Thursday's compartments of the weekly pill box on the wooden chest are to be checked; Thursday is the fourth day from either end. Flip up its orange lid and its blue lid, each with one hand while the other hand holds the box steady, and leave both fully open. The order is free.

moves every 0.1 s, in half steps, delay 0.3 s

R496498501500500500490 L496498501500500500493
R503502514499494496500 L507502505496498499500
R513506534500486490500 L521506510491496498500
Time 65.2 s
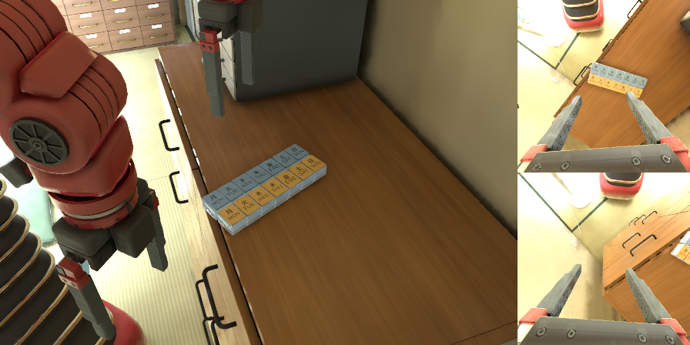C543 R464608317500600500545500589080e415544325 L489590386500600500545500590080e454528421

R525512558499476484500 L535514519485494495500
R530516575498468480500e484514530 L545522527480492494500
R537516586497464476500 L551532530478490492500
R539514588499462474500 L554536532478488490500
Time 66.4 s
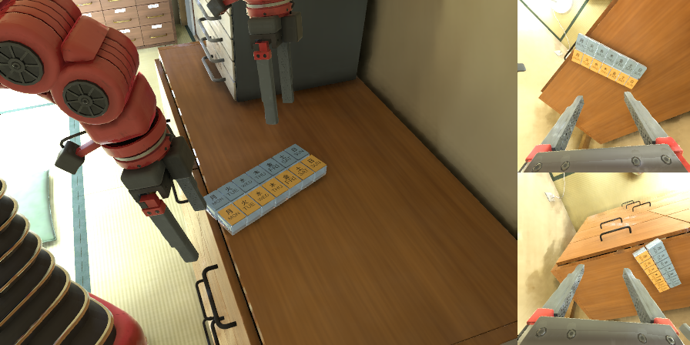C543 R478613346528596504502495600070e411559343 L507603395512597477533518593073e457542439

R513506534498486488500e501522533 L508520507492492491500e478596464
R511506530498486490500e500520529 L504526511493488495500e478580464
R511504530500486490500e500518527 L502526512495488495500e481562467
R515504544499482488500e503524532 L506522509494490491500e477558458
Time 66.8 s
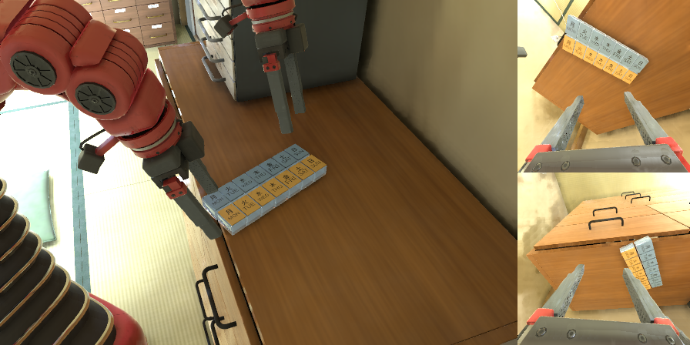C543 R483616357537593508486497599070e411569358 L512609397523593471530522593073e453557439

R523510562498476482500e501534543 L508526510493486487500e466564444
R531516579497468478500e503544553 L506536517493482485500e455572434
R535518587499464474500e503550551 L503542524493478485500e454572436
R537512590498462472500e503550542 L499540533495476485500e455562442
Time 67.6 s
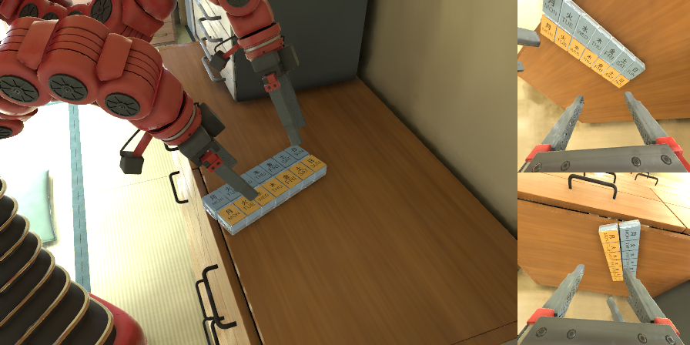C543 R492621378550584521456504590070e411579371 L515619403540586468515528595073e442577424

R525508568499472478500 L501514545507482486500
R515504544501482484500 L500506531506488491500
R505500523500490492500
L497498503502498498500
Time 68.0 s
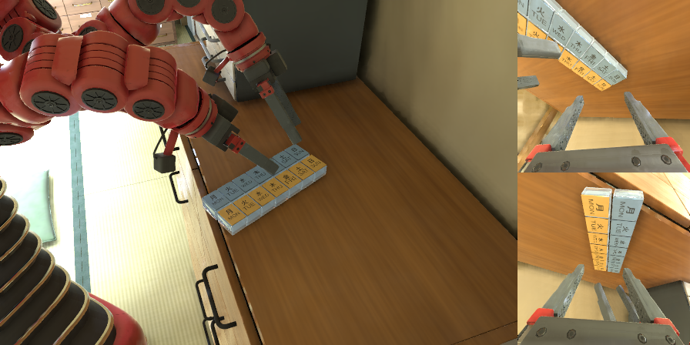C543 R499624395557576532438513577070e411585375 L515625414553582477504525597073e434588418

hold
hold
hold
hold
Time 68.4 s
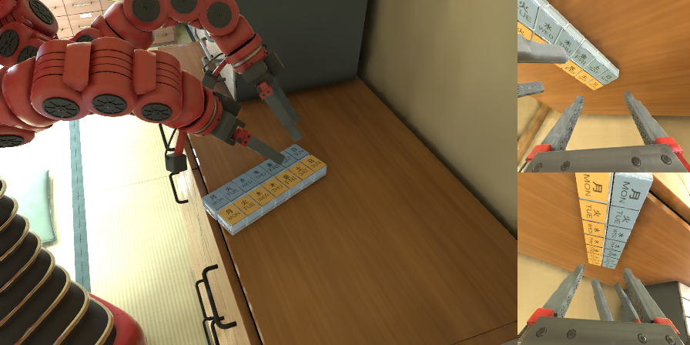C543 R500625398558574535435516574070e411585375 L515626415555581479502524597073e433589417

hold
R496494501 L496494501
L494494501
hold
R496496499
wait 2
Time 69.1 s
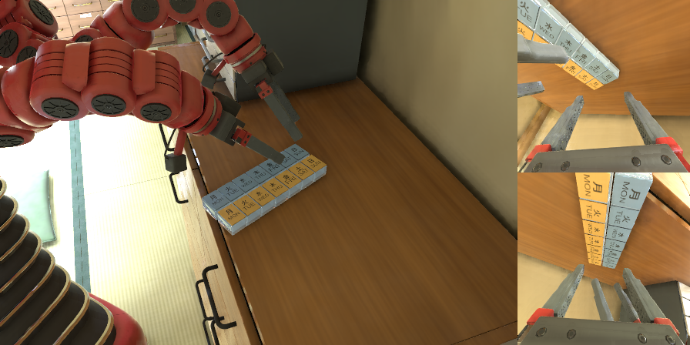C543 R500624398558574535435515574070e411585375 L515625415555581480502524597073e433589417

R494528501 L501514496
R492554502 L502530491
R492564502 L504542489
R494548499 L506542489
R498532498 L506540491
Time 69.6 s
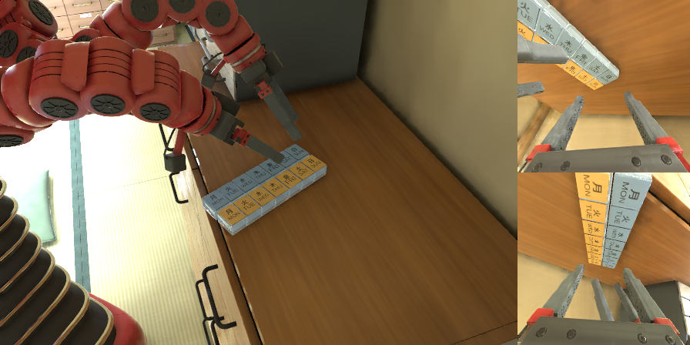C543 R499627398558574535435516574070e410588375 L515627415555581480502523597073e433591417

R498520498 L502538491
R498512498 L501530496
L500522498
L498516500
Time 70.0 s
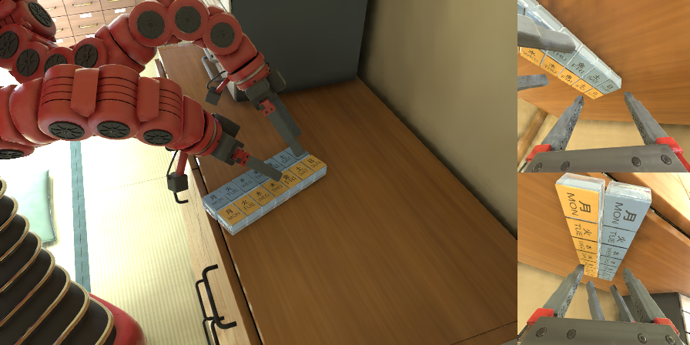C543 R499635398558574535435516574070e409591375 L516634413555581480502523597073e432594418

R496496499 L496512499
hold
hold
hold
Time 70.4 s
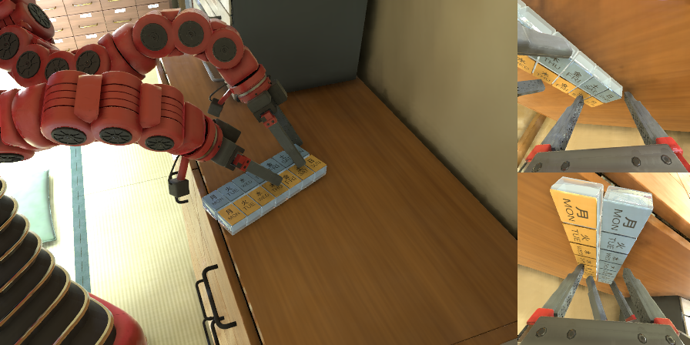C543 R499637398558574535435516574070e409592374 L517639413555581479502524597073e431597419

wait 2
L496504499502502502497
L495506497
hold
L496506499502500502497
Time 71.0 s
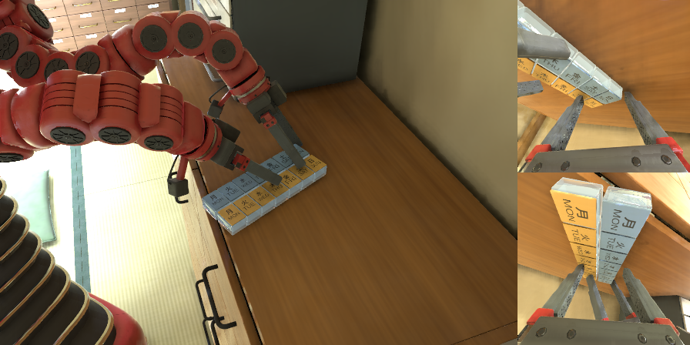C543 R499636398558574535435516574070e409592374 L517639413556580479502524597073e431597419

hold
L496506499502500502497
L496506499502500502497
L496506499502500502497
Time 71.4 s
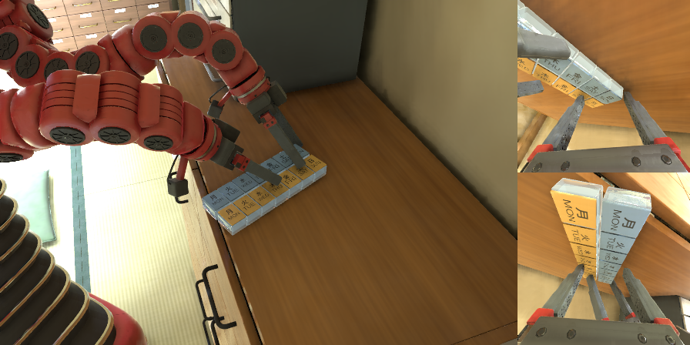C543 R499636398558574535435516574070e409592374 L517639413556580478502525597070e431597419

L496506499503500503497
L496506499503502503497
L495506497504502501497
L495506497504500501497
L495506497504500501497
L495506497502500502497
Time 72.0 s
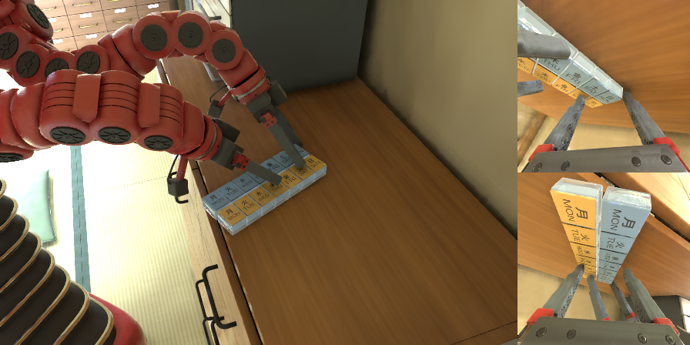C543 R499636398558574535435516574070e409592374 L517639413555580478502525597069e431597419

L495506497502500502497
L495506497502500502497
L495506497503500503497
R503500495 L495506497503502503497
R508500490 L495506497502502502497
R510498488 L495506497502500502497
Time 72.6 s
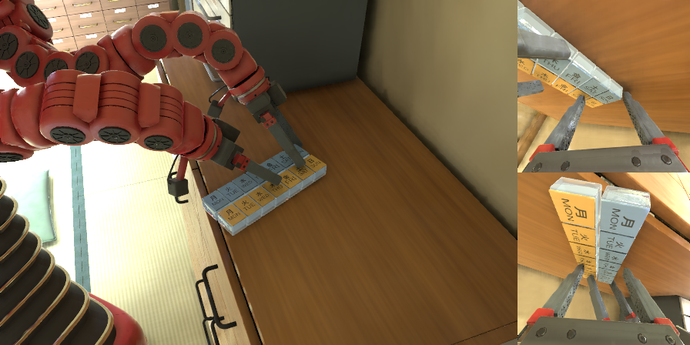C543 R499636398558574535435516574070e409592374 L517639413556580479502525597068e431597419

R506492489 L495506497502500502497
R503488493 L495506497502500502497
R501488496 L496508499502500502497
R502488498 L496508499502502502496
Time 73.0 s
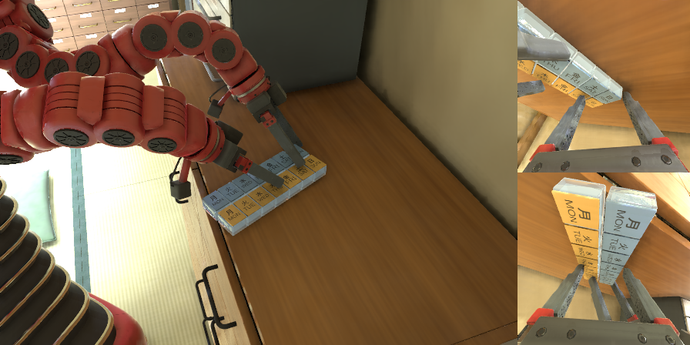C543 R500637397557574535435515574070e411591372 L517639413556580478502525597067e431597419

R502486498 L496508499503502503506
R503484497
R503484497
R498490502 L497508497504500501500
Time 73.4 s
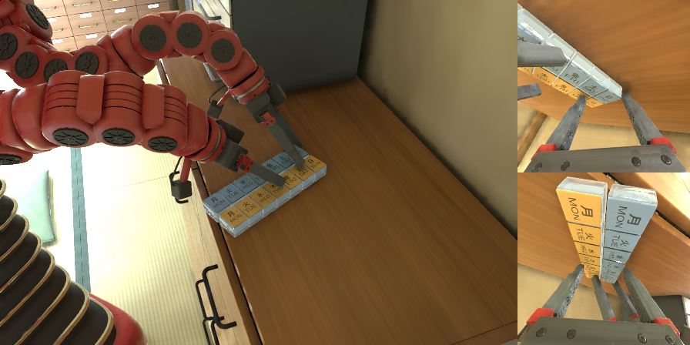C543 R500635396558574535435515574070e411591371 L517639413556580478502525597065e431597419

R493498508
R490508508
R493512506
R499510496
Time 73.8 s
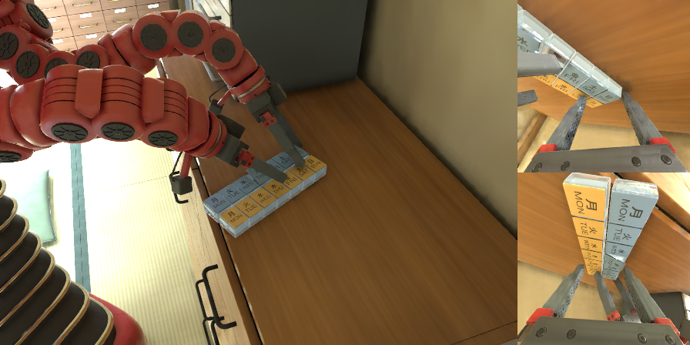C543 R501633396558574535435515574070e412589371 L517639413556580478502525597064e431597419

R506504491
R508492488
R508482488
R508478490
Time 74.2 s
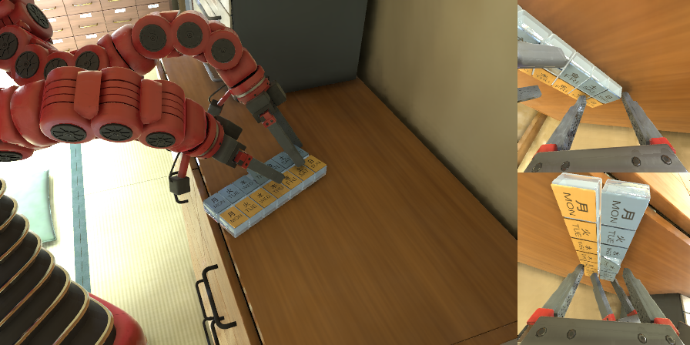C543 R500635398558574535435515574070e411591373 L517639413556580478502525597064e431597419

R509476486
R513478483
R516480478
R519484475
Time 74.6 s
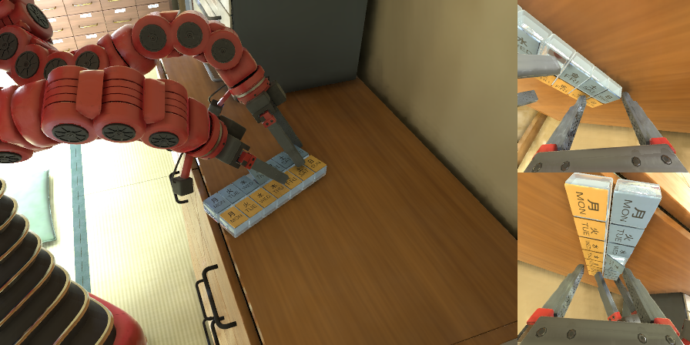C543 R502632395558574535435516574070e413588369 L517639413556580478502525597064e431597419

R520488471
R514492479
hold
hold
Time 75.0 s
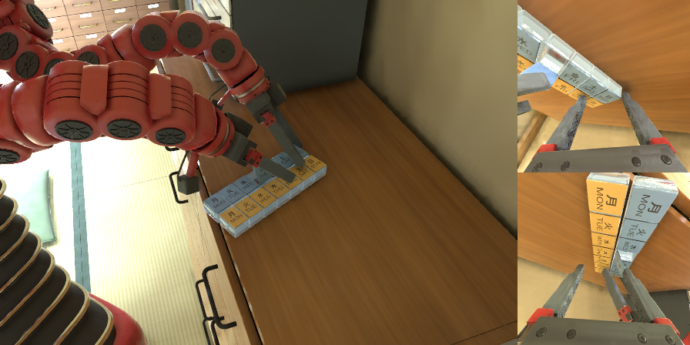C543 R504630392558574535435516574070e415585366 L517639413556580478502525597064e431597419

L496508499
hold
hold
hold
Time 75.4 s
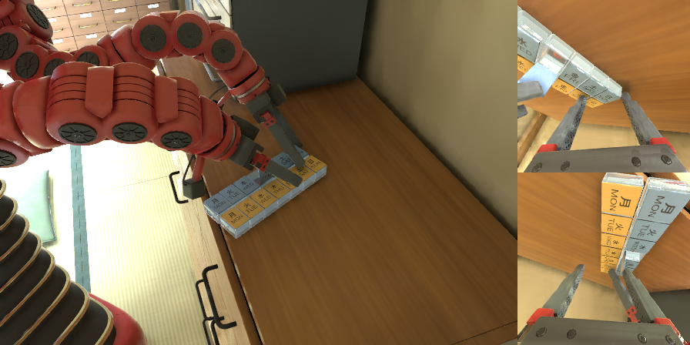C543 R506629390558574535435516574070e417583362 L517639413556580479502525597064e431597419

hold
R498500500
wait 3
R493502508
R490508512502500500500
R488510513509498506500
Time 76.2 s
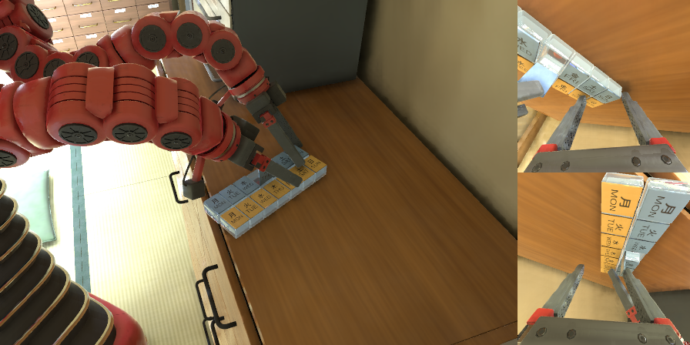C543 R506629390558574535435516574070e417583362 L517639413556580479502525597064e431597418

R491512508517496515500
R494508501523496522500
R494508499525496523500
R493504497525498523500
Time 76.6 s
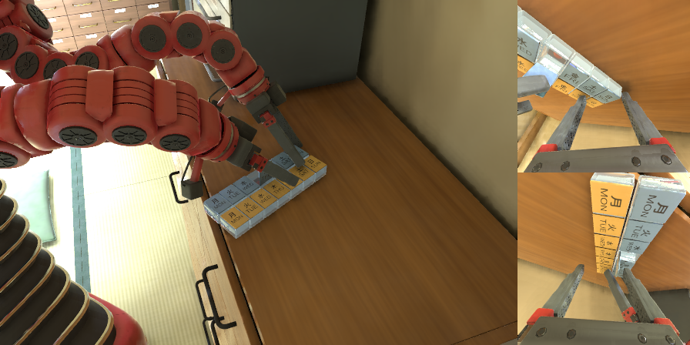C543 R505631392556574538434512574070e416584363 L517639413556580479502525597064e431597418

R493504497523498522500
R494510499517498515500
R498514500
R495522503
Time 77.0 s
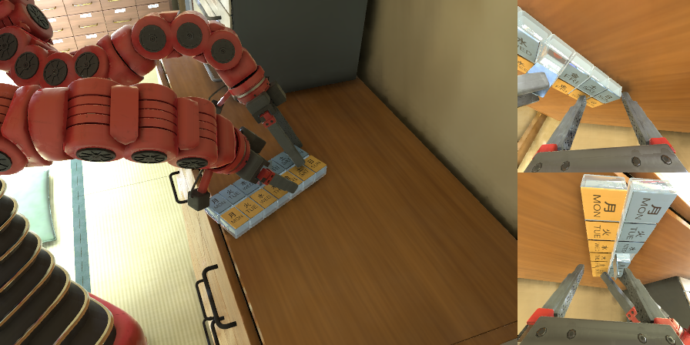C543 R505633392545574550432492573070e423578354 L517639413556580479502524597064e431597418

R493520504
R491510506
R489502506
R491496506
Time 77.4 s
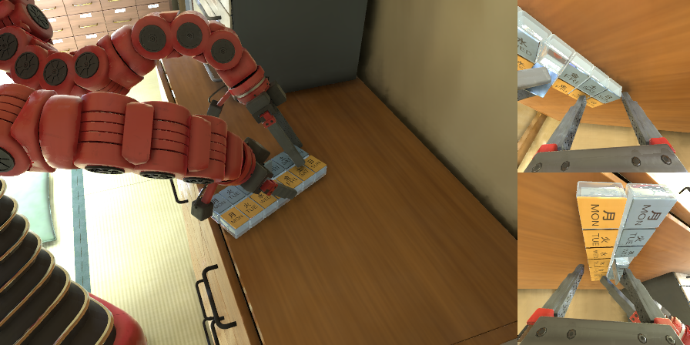C543 R504636392541573555432484572070e427576352 L517639413556580479502524597064e431597418

R493492504
R495490503
R495488505
R495484505
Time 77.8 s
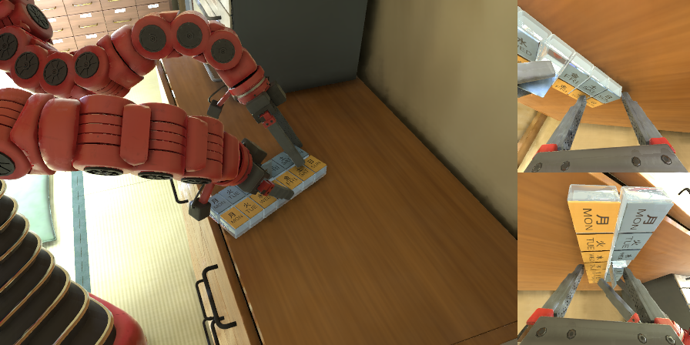C543 R503637393541573554432484572070e426578352 L517639413556580479502524597064e431597418

R495484505
R493484506e501488496
R493484506
R498490500
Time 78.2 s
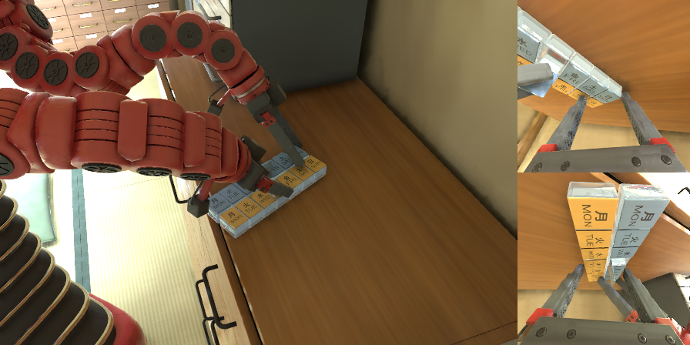C543 R503635394541573554433485572071e425578352 L517639413556580478503524597064e431597419

R503494495
R505504495
R501510496
R494510501
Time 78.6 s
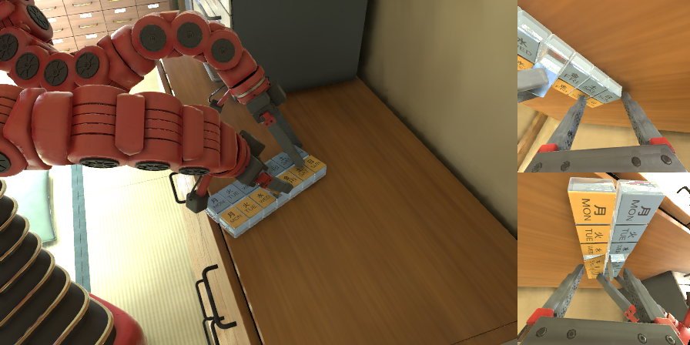C543 R503634394541573554432485572070e425577352 L516639413556580478503524597064e431598419

R489504506
R490492508
R490484508
R488478511
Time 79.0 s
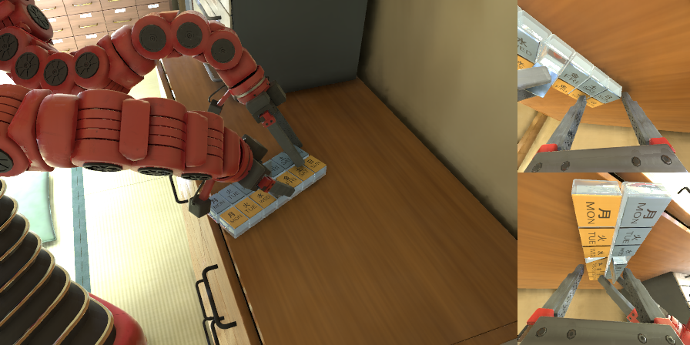C543 R503635393541573554432484572070e426577352 L516639413556580478502524597064e431597418

R483474516
R480476521
R478480521e485498507
R476488523e484500510
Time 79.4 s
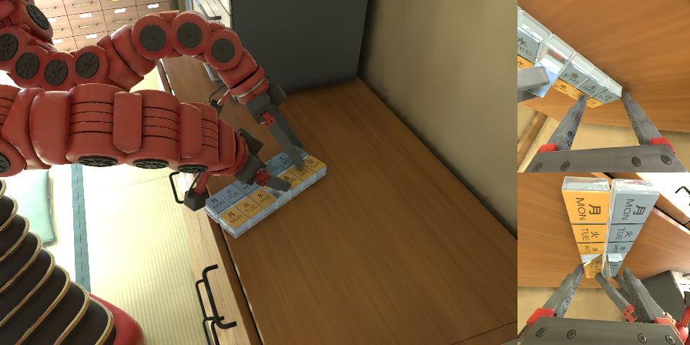C543 R502633395541573554433485572070e424577352 L516639413556580478502524597064e431597419

R478490523e483496508
R483494516e489502506
hold
R495496503
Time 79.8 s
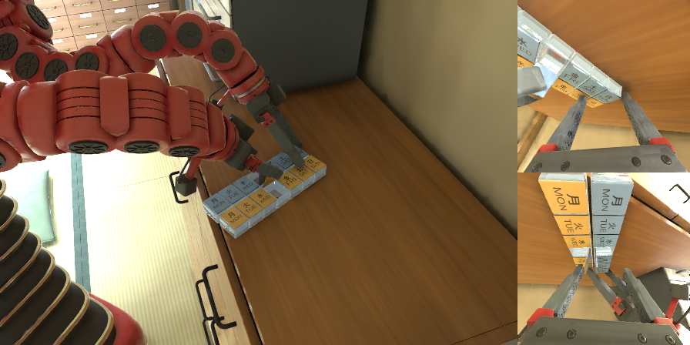C543 R498630399541573554433485572070e421577354 L516639413556580478502524597064e431597419

hold
hold
R505492493500500500509 L498500498502500502517
R513486483 L498488500
R517464472 L498470502
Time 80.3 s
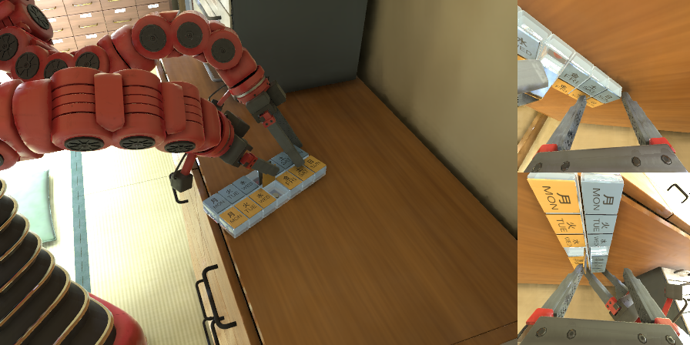C543 R497629400541573554433485572071e419577355 L516639413556580478503524597064e431597419

R511440467 L495448507
R498414462 L485420515
R486398462 L474398520e507442486
R476402464 L465394520
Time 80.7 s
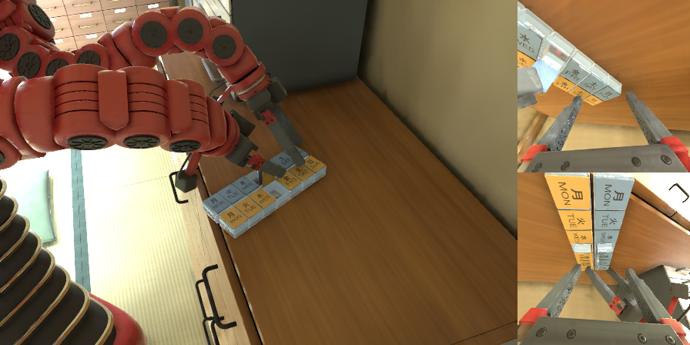C543 R499626397541574554433485572080e421576353 L516637413555581479503524597080e432596418

R475416469 L467406517
R481450479e497480484 L478440511e504460491
Re503484487 L489472504
R494496501 L496490501500500502500
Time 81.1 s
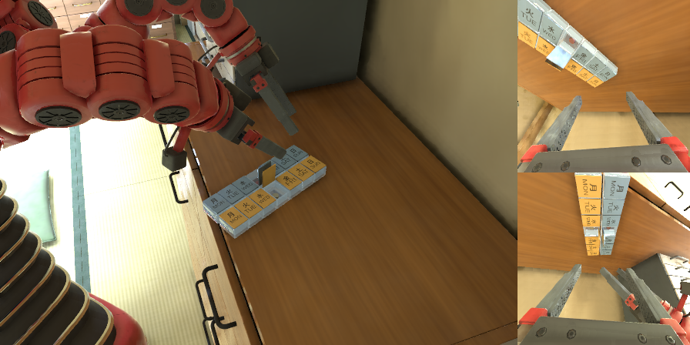C543 R497608389542573553433485573080e420568349 L511618417556580479503524597080e432586415

hold
hold
hold
hold
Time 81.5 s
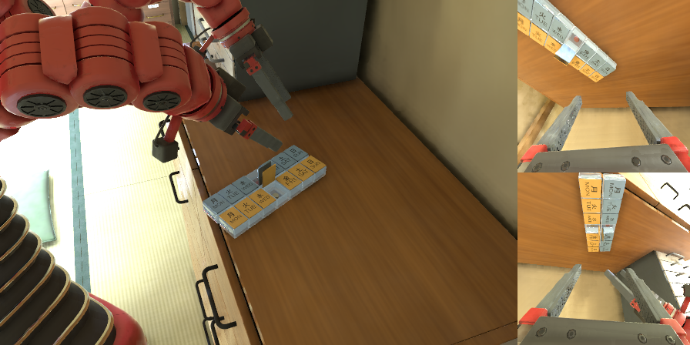C543 R497605388541573554433485572080e420567348 L510615417555581479502524597080e432583415

hold
hold
R496496499
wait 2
R496498501 L498498498
hold
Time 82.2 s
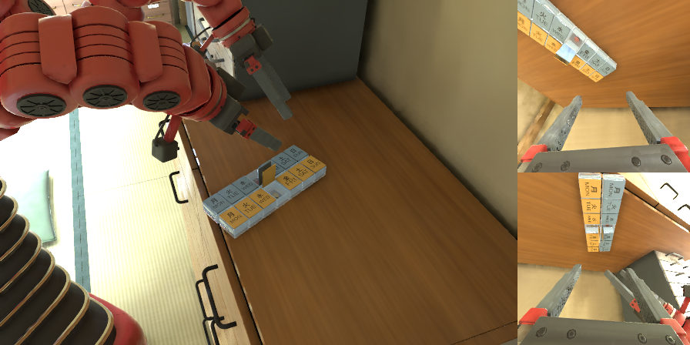C543 R496605388541573554433485572080e419566348 L510615417555581479502524597080e432583415

hold
hold
hold
hold
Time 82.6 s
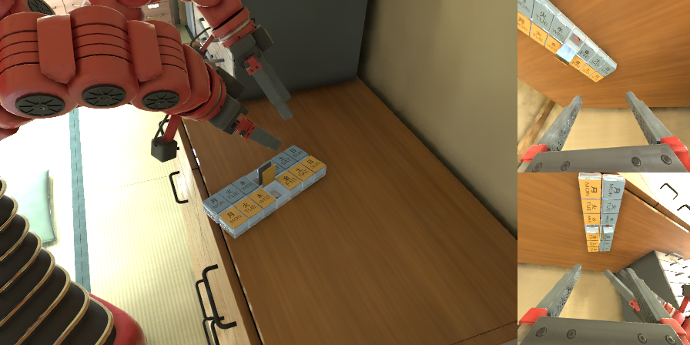C543 R496605388541573554433485572080e419566348 L510615417555581479502524597080e432583415

hold
hold
hold
hold
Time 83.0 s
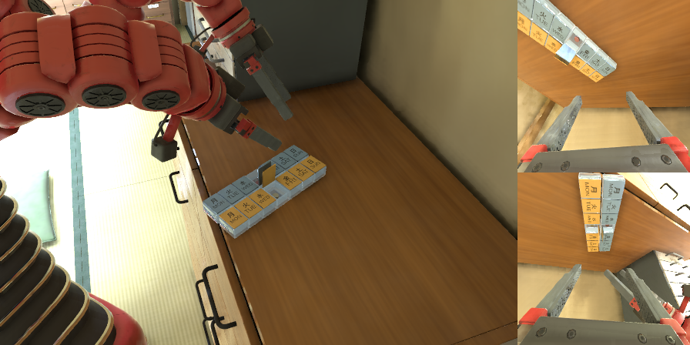C543 R496605388541573554433485572080e419566348 L510615417555581479502524597080e432583415

hold
hold
hold
hold
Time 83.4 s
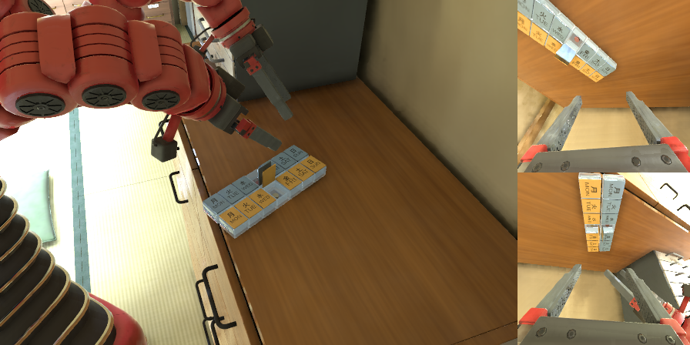C543 R496605388541573554433485572080e419566348 L510615417555581479502524597080e432583415

done
